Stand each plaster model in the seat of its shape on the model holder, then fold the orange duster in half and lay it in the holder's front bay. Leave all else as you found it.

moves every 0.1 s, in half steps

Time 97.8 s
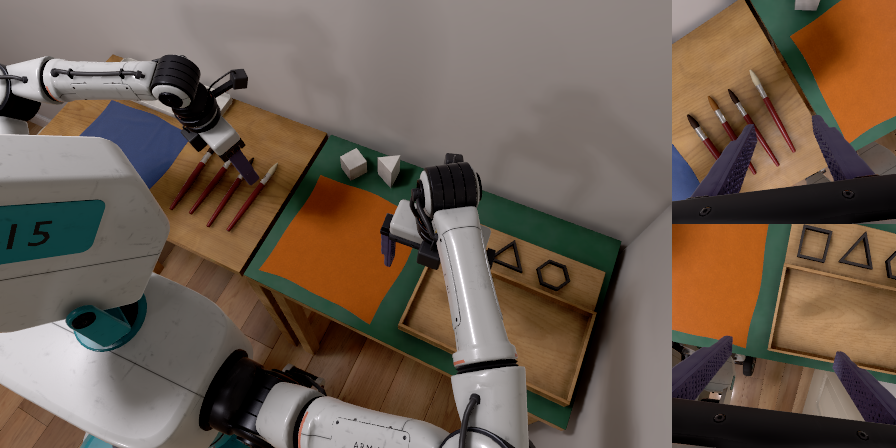C562 R525695329500600500591500458128e528638254 L440701392512599509561500421068e357641394

L467520509505532493488
L469520509505532491500
L469520509505532491488
L467520509503532492500
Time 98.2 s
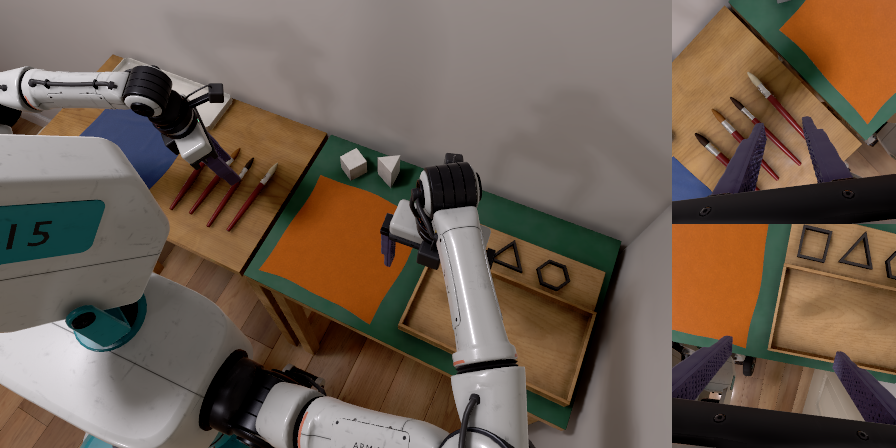C562 R525695329500600500591500458128e528638254 L434705394520597509542500409047e344648397

L466520508503532492488
L468520507503530492500
L470518508503528492500
L482510504502518495500
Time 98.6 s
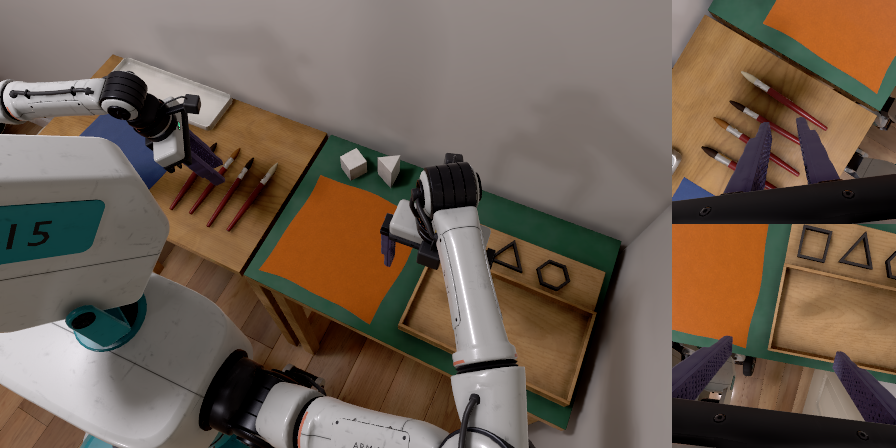C562 R525695329500600500591500458128e528638254 L425710396530595505516500401032e331656396

L494504501499506498500
hold
hold
hold
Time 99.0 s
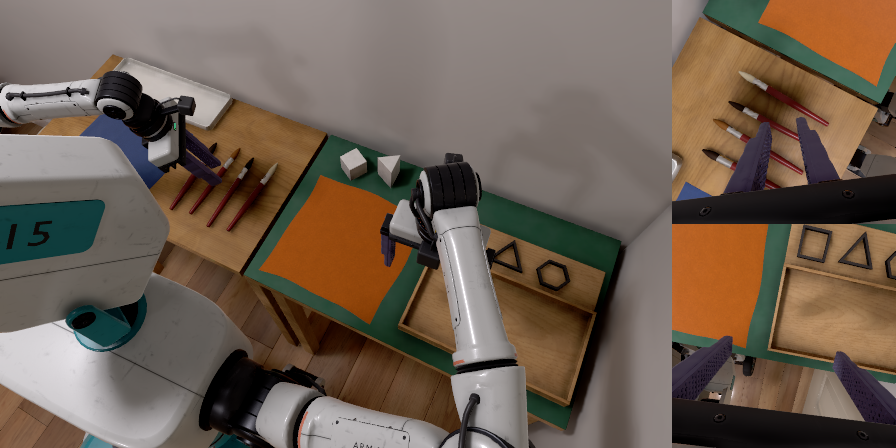C562 R525695329500600500591500458128e528638255 L425710396531595504514500401032e330657396

hold
R502500499503502501500
R504498498504504503500
R505496497505506502500
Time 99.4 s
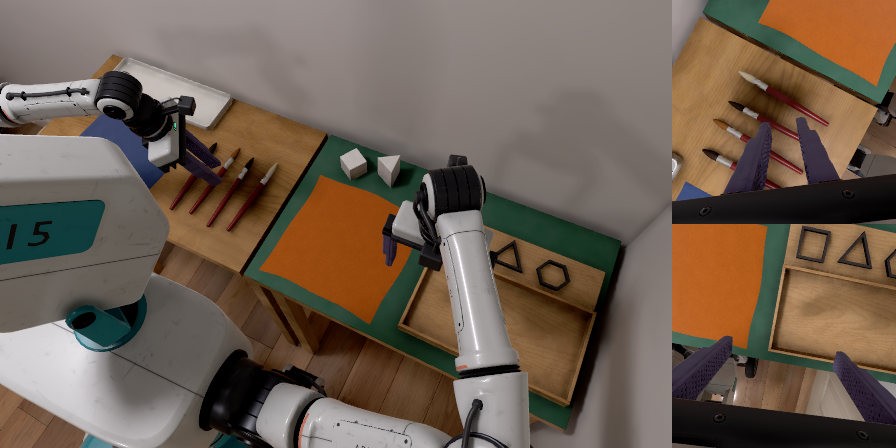C562 R526694329499600502590502456128e528639254 L425710396531595504514500401032e330657396

R508496498508508503500
R508496498509510505500e504516480
R510496497510512506500e503518479
R508496498512514507500e504526476
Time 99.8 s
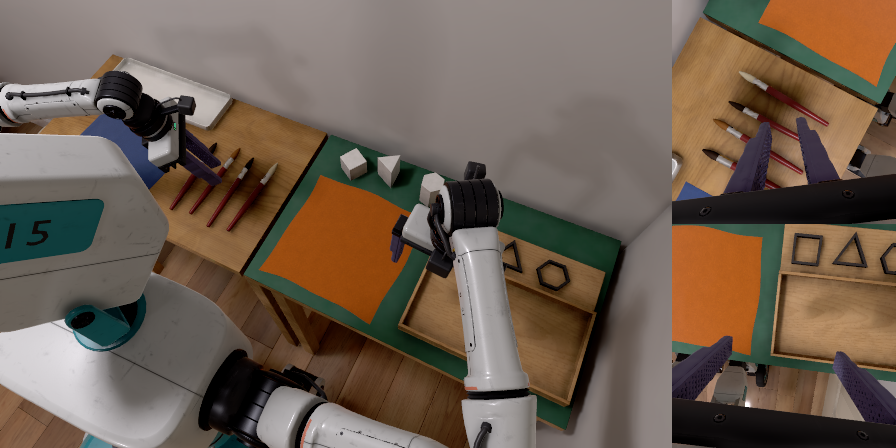C562 R528694328495599510585509449128e529643249 L425710396531595504514500401032e330656396

R509496500513514509500e507534477
R508496503514514511500e507538479
R507498505517514512500
R506498508517514512500e511550481
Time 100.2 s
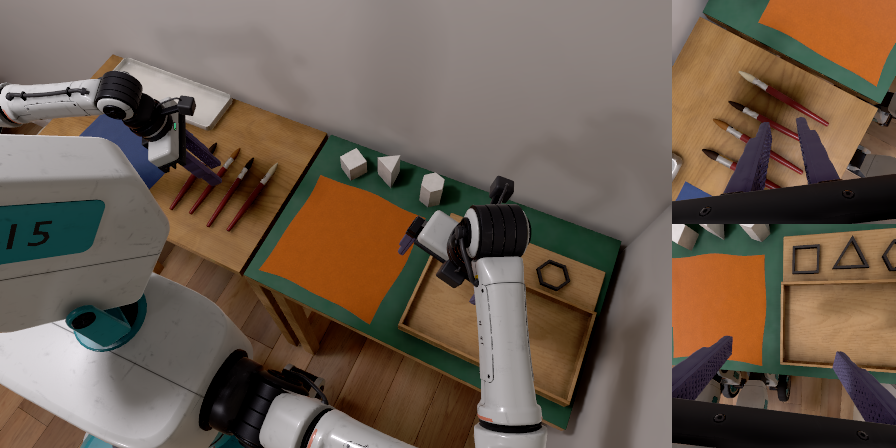C562 R529693329489597521579521442128e531653244 L425710396531595504514500401032e330657396

R503498512516514515500e511550486
R500496518517514516500e512552492
R495496522518512518500e513556498
R490496529518508518500e515558508
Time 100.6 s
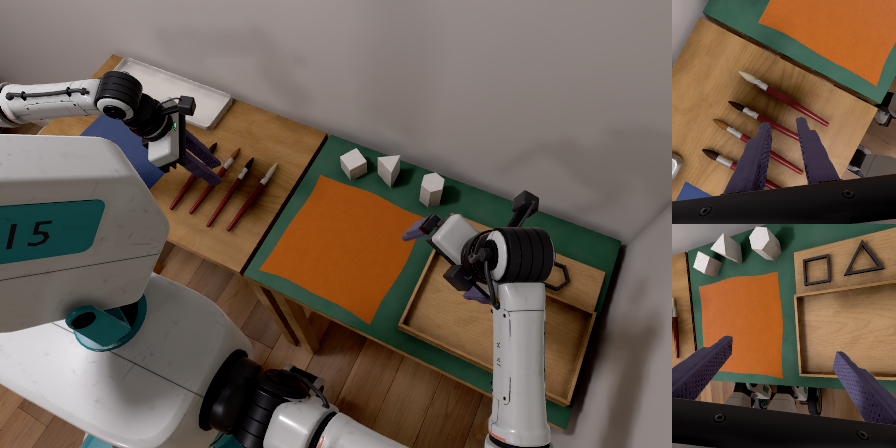C562 R529692334479590538568541439128e534665242 L425710396531595504514500401032e330657396

R484494536518506518500e518562518
R478494542517506521500e518562527
R470494548515504522500e518560538 Le500500500
R461492557513500523500e520552550
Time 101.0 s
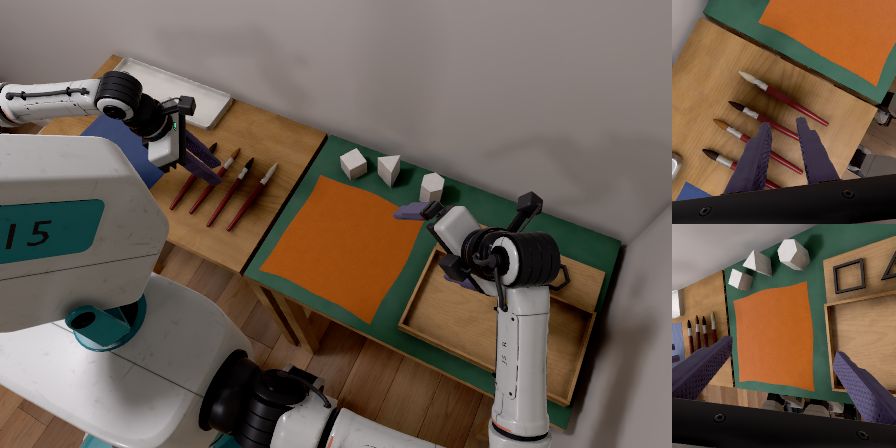C562 R523691343467581549557558443128e537678248 L425710396531595504514500401032e330656396

R451494568509496524500e519548562
R440500573505494524500e517538576
R429504574500492522500e513528582
R420508574493492519500e510512584
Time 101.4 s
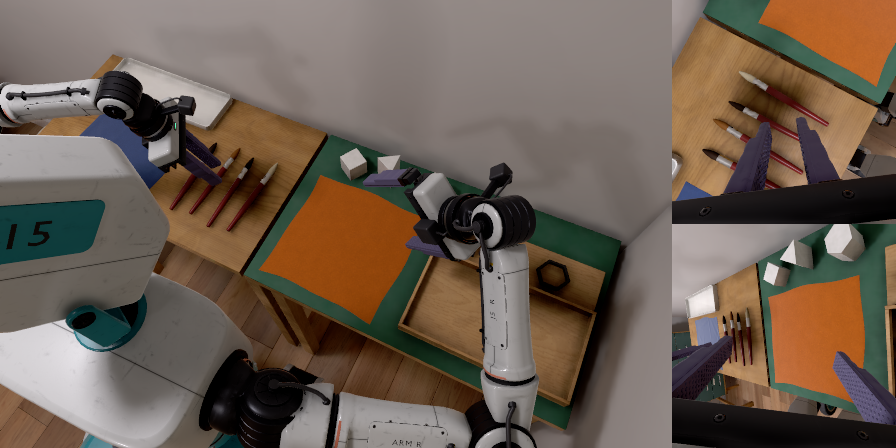C562 R509691360450573547549569446128e541687265 L425710396531595504514500401032e330657396

R416512569492492515500e505502580
R411514563489490510500e501492584
R408514558487490506500e497484581
R407516551485490501500e492474584
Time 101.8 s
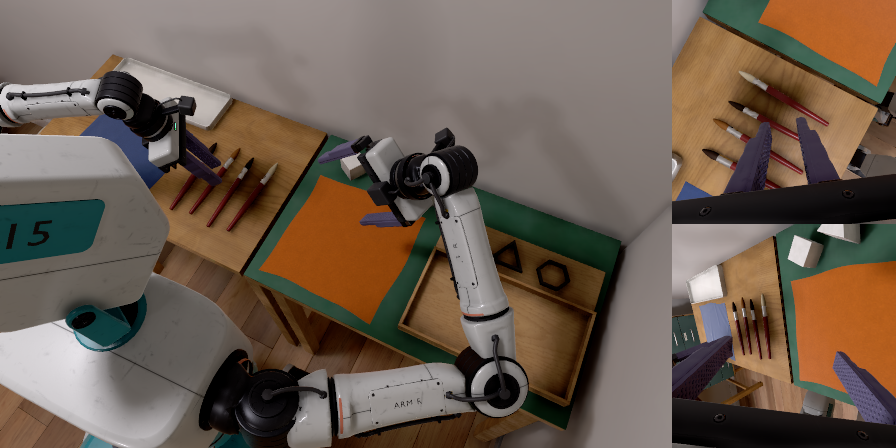C562 R489694373443574536549566443128e541685285 L425710396530595504514500401032e330657396

R411518545485492496500e486466582
R414522539484494490500e483454575 Le497498499
R423526533484496485500e478444569
R433528526486498480500e474440561
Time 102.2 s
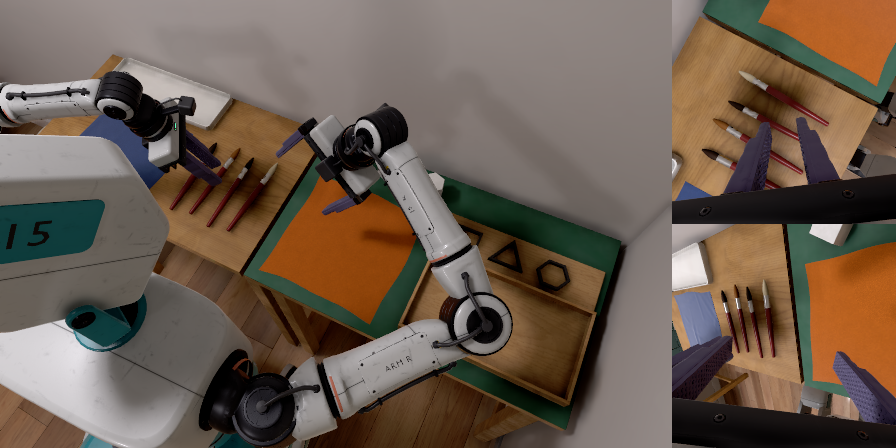C562 R472699381447581524556555438128e537675303 L425710396531595504514500401032e330656396

R444530522487500477500e468436558
R458532518488502475500e464434550
R473534518491506471500e462432541
R485532516494508470500e458428533
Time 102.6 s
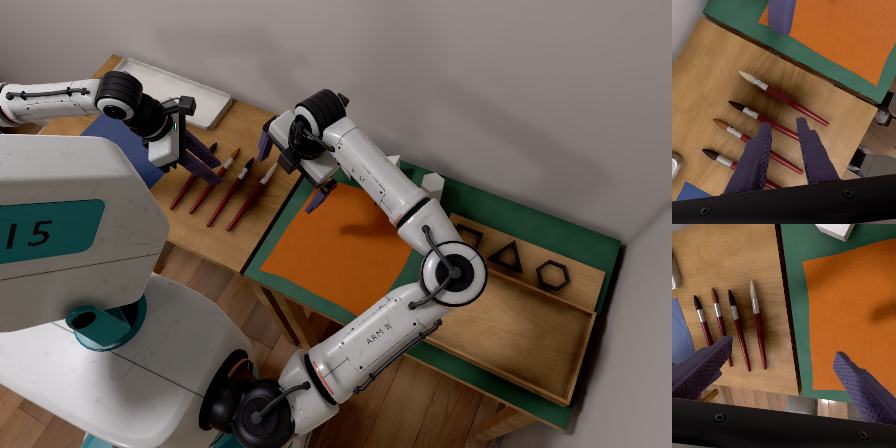C562 R462707386468593516565534432128e529660315 L425710396531595504514500401032e330656396

R499528516496510469500e456430528
R512524516496512469500e455434522
R523520516499512470500e452436516
R530514517500512469500e453438509
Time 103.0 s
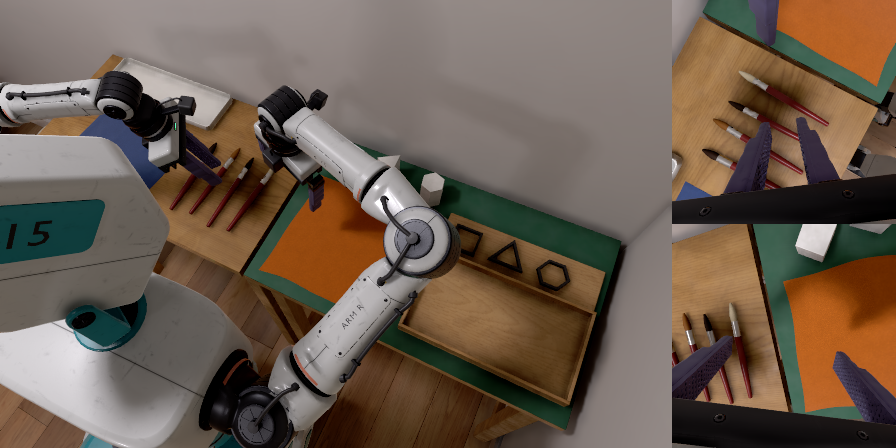C562 R465712389493599515565516425128e518645320 L425710396531595504514500401032e330656396

R537506518503514470500e454444507
R543500515504514471500e457450503
R545496514505514473500e457452499
R545492514506514475500e459456498
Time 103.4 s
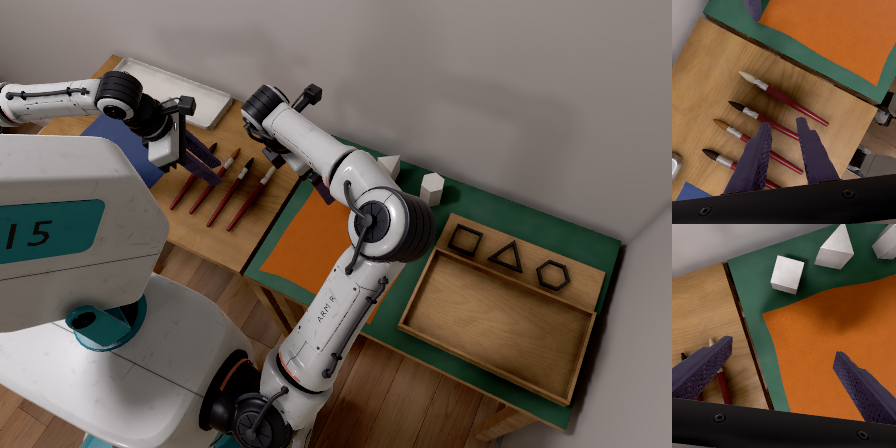C562 R475712393516597518558505419128e508633321 L425710396531595504514500401032e330656396

R544488512507512477500e462464496
R543486510506512480500e469470495
R537486509506510484500e471474496
R530486508506508486500e475478494
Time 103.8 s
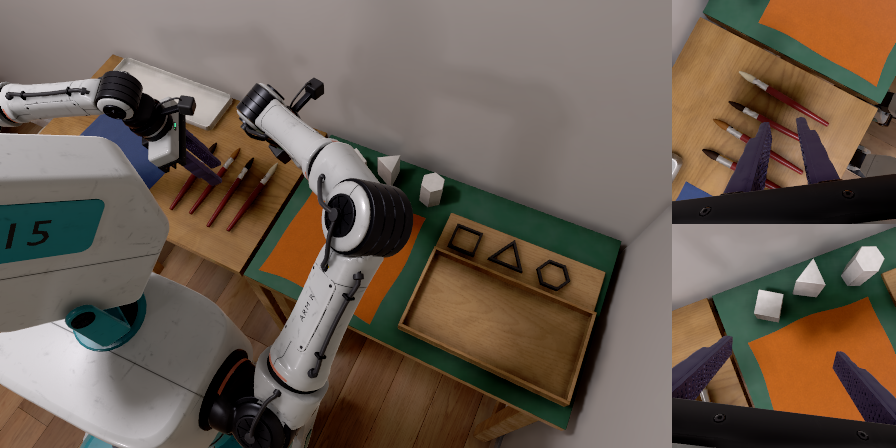C562 R483710395530594519552501415128e501626320 L425710396531595504514500401032e330656396

R524488504506506488500e480484496
R517492503503504492500e486490498
R510494502502502495500e491494500
R504498500e496498500
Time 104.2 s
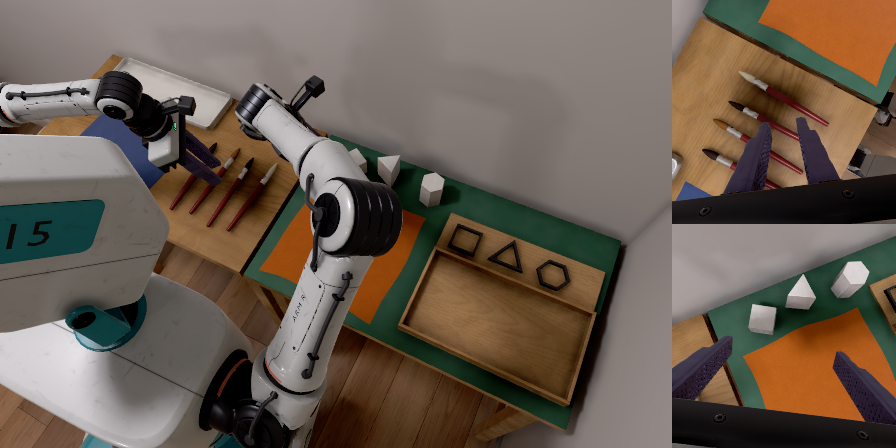C562 R487707396537591521549500413128e498624319 L425710396531595504514500401032e330656396

hold
R500500500
hold
R501500502500500500471
R511510523
R528524553500500500460
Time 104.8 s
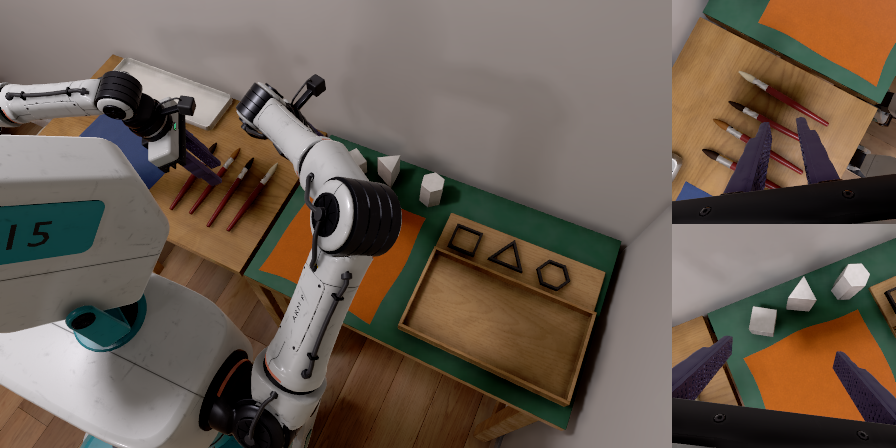C562 R488708398537591521549500413128e498625321 L425710396531595504514500401032e330656396

R538534569498502501460
R538536569500500500460e506556548
R529542550502500499461e510552540
R517552530e511544528
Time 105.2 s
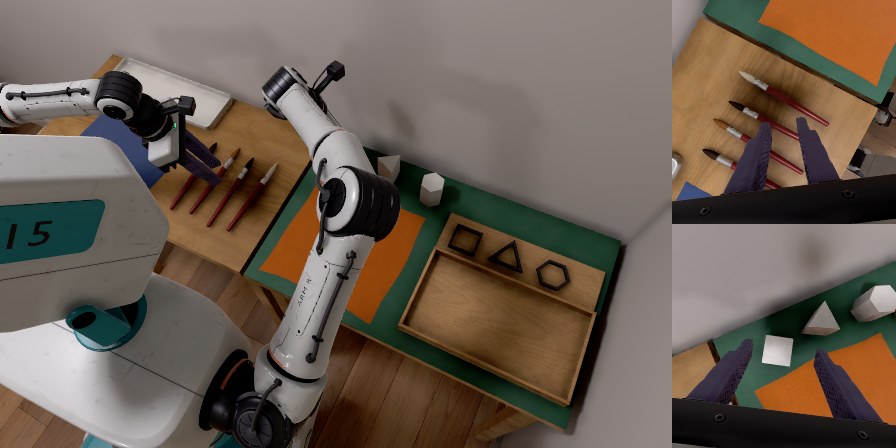C562 R495715410537591520548500413078e499636331 L425710396531595504514500401032e330656396

R507540514e510530515
hold
hold
R500498500
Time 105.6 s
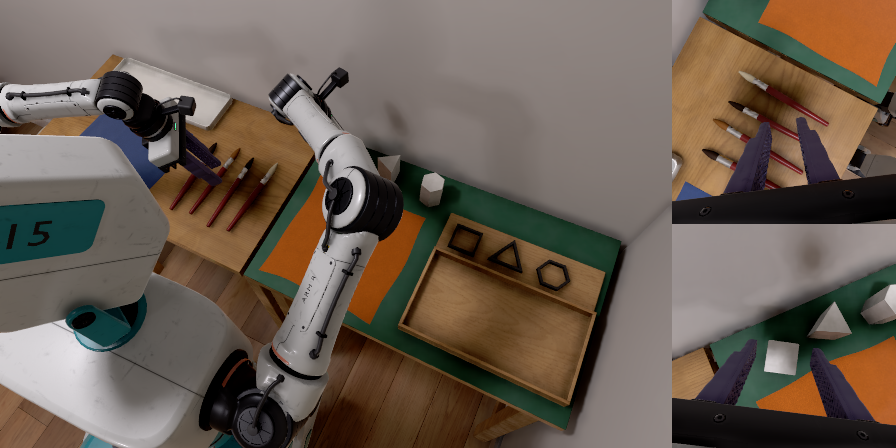C562 R496722413537591520548500412068e500640333 L425710396531595504514500401032e330656396

hold
R500510500
R500542500
R500566500e511536514
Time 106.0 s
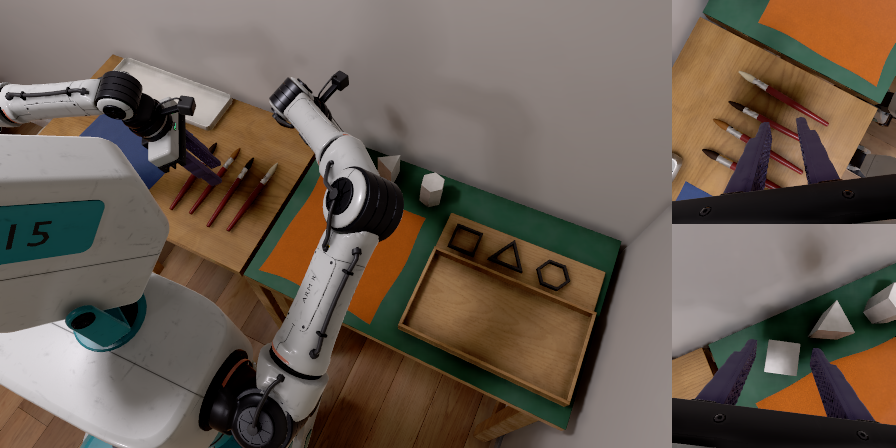C562 R497726413537591520548500412068e500642334 L425710396531595504514500401032e330656396

R500556500e515538513
R500532500500498500500e511524508
R500514500
R498504501
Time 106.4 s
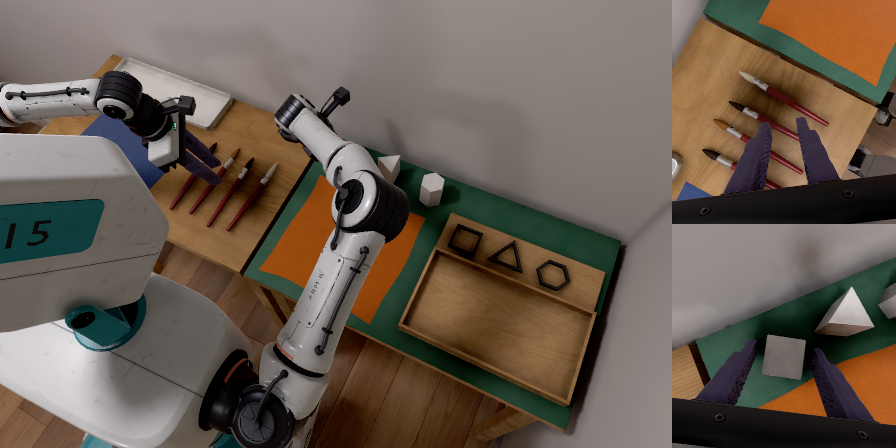C562 R497734413537591521549500413068e502647336 L425710396531595504514500401032e330656396

hold
R500500500500500500460
R500500500500500500460
R500500500500500500460
hold
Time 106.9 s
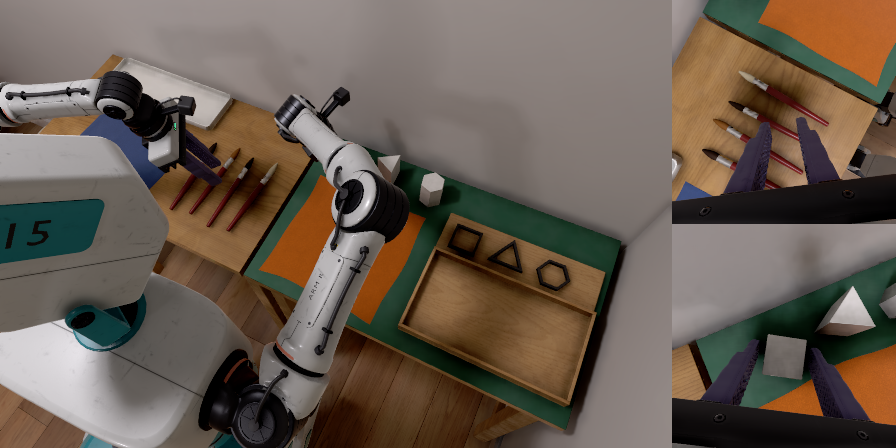C562 R496734413537591521549500413052e502647336 L425710396531595504514500401032e330656396

R500500500500500500460
R500500500500500500490
R500486500500500500490
R500444500500500500490
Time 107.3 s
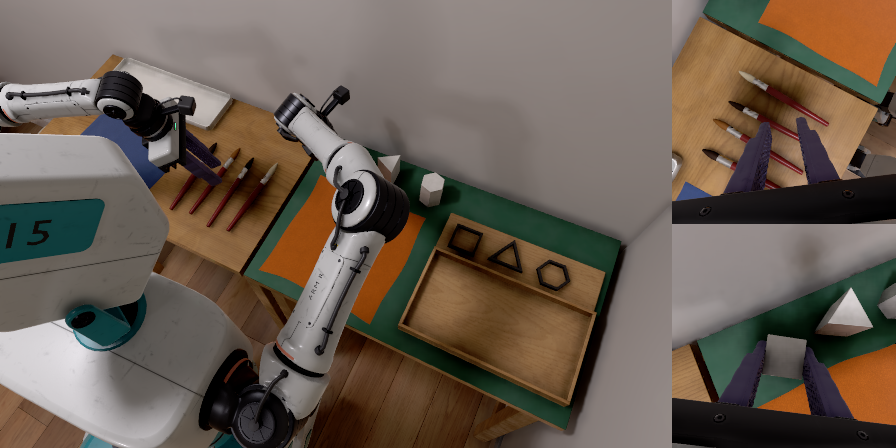C562 R497732413537591520549500413043e502647336 L425710396531595504514500401032e330656396

R504410498
R515410486500496500500
R533434471500492500500
R555466453500484500500
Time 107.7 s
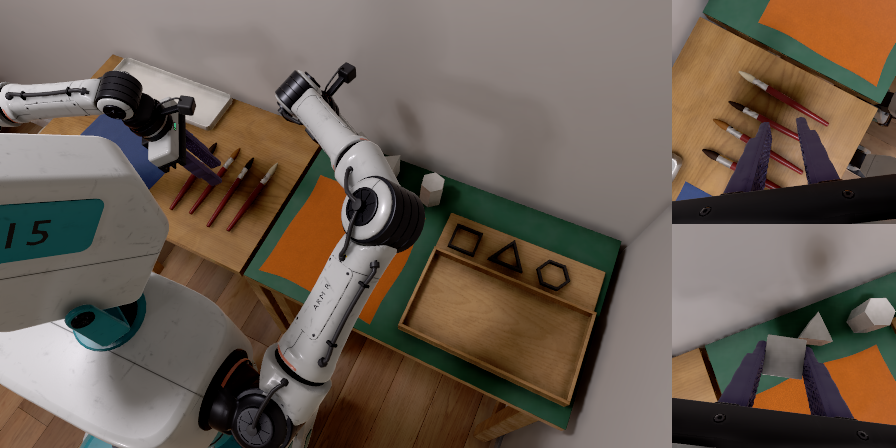C562 R502715409536591523553500415043e506639328 L425710396531595504514500401032e330656396

R572490438500478500500
R578500431498478501500e572496410
R578500431497478499500e564502407
R578500431497478499500e567520403
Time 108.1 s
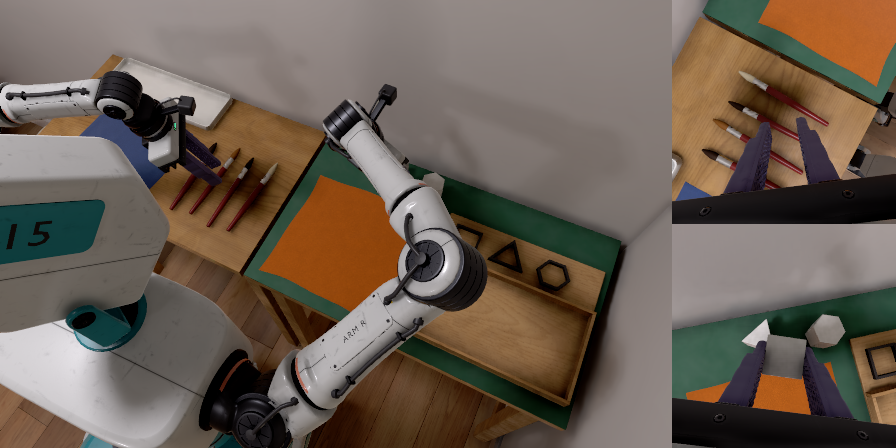C562 R519714394531591529568500427043e522638308 L425710396531595504514500401032e330656396

R577500430498478501500e569542400
R578500431500478500500
R580500430499478498500
R578498431499478498500e535556403
